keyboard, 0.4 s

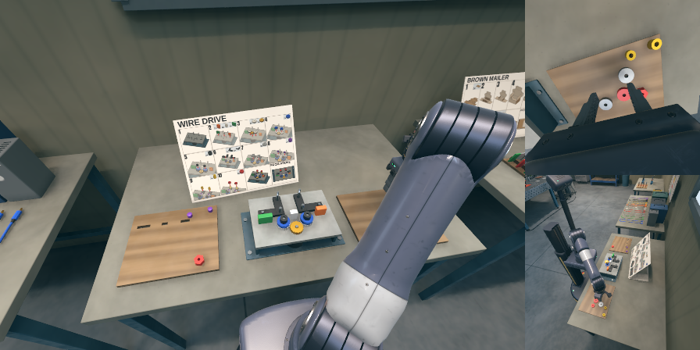R 448 570 496, -1 100 0, 99 1 16, 54. Base. Head -10 46. Camera 677, 0 72 70, 100 0 0

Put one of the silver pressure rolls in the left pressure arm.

> d30 f29 w4
